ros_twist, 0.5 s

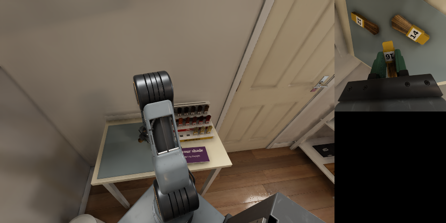R 428 -174 82, 43 -6 -90, -90 7 -43, 23. Base. Head -48 44. Camera -5 106 783, 48 -53 -70, -74 -67 0

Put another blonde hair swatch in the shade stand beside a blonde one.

twist: {linear: {x: -0.104, y: -0.115, z: 0.021}, angular: {x: 0.66, y: -0.58, z: -1.17}}
gripper: {position: 0.014}
cmd_vel: {linear: {x: 0.000, y: 0.000}, angular: {z: 0.000}}
head: {pan: 0.00, tilt: 0.00}
